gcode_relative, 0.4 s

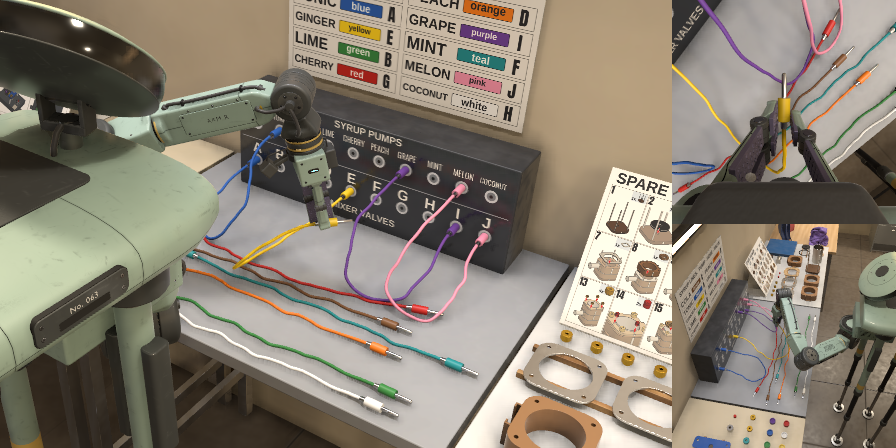R 644 -53 165, 15 -17 -97, -71 -70 1, 15. Base. Camera -423 -712 923, 73 43 -52, 53 -85 4

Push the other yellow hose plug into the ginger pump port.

G91 G1 X59.4 Y68.6 Z33.2 A-0.2 B0.0 C15.8 S0.4
